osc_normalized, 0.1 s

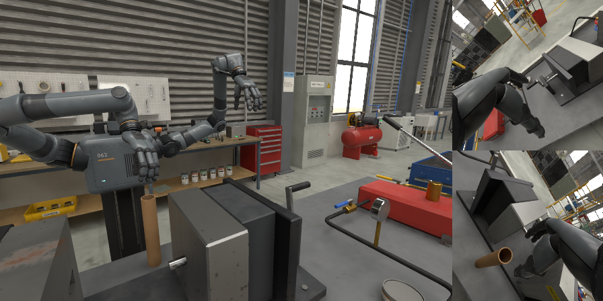R 444 43 334, 6 -16 -98, 93 36 0, 71, tips 17 4 124, 28 90 125, 6 91 125, -17 91 121. L 397 459 528, 0 0 -100, -100 0 0, 96, tips 17 13 122, 29 -106 123, 6 -107 125, -18 -107 121. Camera 1129 -44 549, -85 48 -22, 50 87 -2

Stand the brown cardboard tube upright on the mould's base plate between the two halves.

[0.003, 0.016, -0.101, -0.022, -0.001, 0.058, -0.29, 0.000, -0.093, -0.008, 0.000, 0.041, -0.006, 0.000, 0.024, 0.000, 0.000, 0.000, 0.000, 0.000, 0.000, 0.000, 0.000, 0.000, 0.000, -1.00, 0.000, 0.000, 0.000, 0.000, 0.000, 0.000, 0.000, 0.000, 0.000, 0.000, 0.000, 0.000]
